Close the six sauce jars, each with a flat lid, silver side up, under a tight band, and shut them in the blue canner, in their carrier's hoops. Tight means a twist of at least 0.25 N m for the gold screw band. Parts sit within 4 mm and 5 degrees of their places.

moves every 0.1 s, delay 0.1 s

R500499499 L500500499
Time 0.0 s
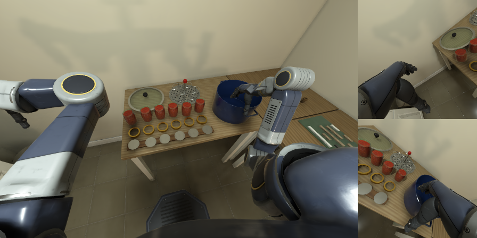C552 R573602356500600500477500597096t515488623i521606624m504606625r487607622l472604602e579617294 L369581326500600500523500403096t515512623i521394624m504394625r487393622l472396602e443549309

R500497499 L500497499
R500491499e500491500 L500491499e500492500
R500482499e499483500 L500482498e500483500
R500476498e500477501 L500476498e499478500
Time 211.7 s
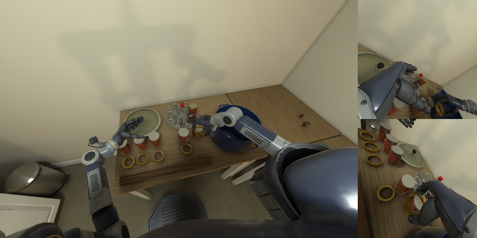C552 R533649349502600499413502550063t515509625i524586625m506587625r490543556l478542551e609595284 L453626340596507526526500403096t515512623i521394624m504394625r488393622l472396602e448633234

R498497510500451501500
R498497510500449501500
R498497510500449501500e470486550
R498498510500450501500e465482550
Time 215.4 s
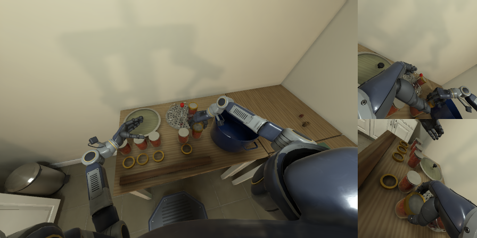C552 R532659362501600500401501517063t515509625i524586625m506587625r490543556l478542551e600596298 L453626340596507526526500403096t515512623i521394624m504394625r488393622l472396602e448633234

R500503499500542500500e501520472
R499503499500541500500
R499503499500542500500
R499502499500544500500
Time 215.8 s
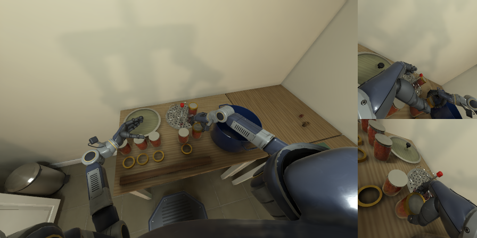C552 R531659362500600500438500578063t515509625i524586625m506587625r490543556l478542551e600607284 L453626340596507526526500403096t515512623i521394624m504394625r488393622l472396602e448633234

R500502500500547499500
R500502500500552499500
R500502500500556500500e451529504
R501502500500557500500
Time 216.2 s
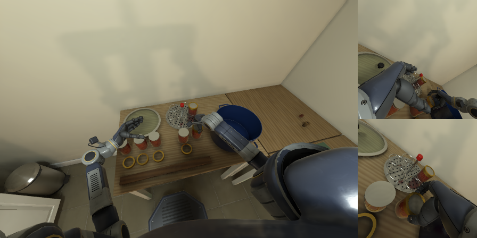C552 R531659362500600500496500600063t515509625i524586625m506587625r490543556l478542551e586620279 L453626340596507526526500403096t515512623i521394624m504394625r488393622l472396602e448633234

R501503500500557499500e461505532
R502503499500557499500
R502502499500551499500
R501502499500534499500
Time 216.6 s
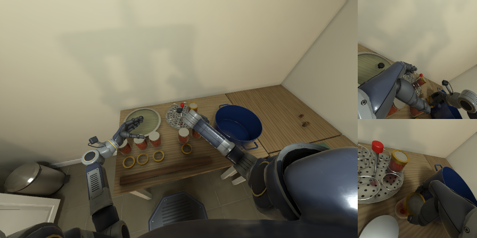C552 R532659362499600501573500569063t516509625i524586625m506587625r490543556l478542551e569623291 L453626340596507526526500403096t515512623i521394624m504394625r488393622l472396602e448633234

R501502498500518500500e490494514
R502502498500511500500
R501502498499510500500
R501502498499510500500
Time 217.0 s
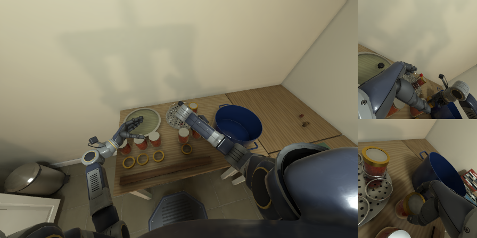C552 R532659362500600501592500539063t516508625i524586625m506587625r490543556l478542551e563621298 L453626339596507526526500403096t515512623i521394624m504394625r488393622l472396602e448633234

R501502499500510500500
R501502498500510500500
R501502498500510500500
R501502499499510500500
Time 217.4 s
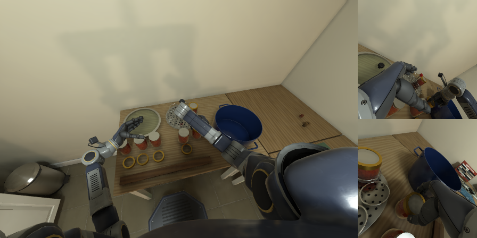C552 R532659362500600501597500525063t516509625i524586625m506587625r490543556l478542551e560620300 L453626339596507526526500403096t515512623i521394624m504394625r488393622l472396602e448633234

R499501500500510500500e489499503
R499501500501510501500e476508492
R500501499500511501500e464512484
R502501498500513500500e460509485
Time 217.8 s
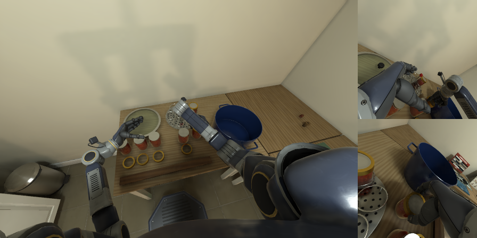C552 R531659363499600501599500511063t515509625i524586625m506587625r490543556l478542551e553621300 L453626339596507526526500403096t515512623i521394624m504394625r488393622l472396602e448633233

R502502498500514499500e462504490
R502502498500515500500e466499495
R502502497500515500500e470496498
R501502497500515500500e474494500
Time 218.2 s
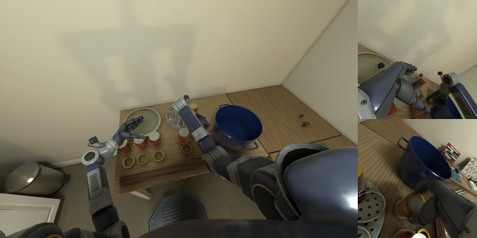C552 R532659362500600501600500490063t516509625i524586625m506587625r490543556l478542551e538623295 L453626339596507526526500403096t515512623i521394624m504394625r488393622l472396602e448633233

R501501497500511500500e480494501
R500499498
R500495498t501535493e490498499
R500491498e486497498
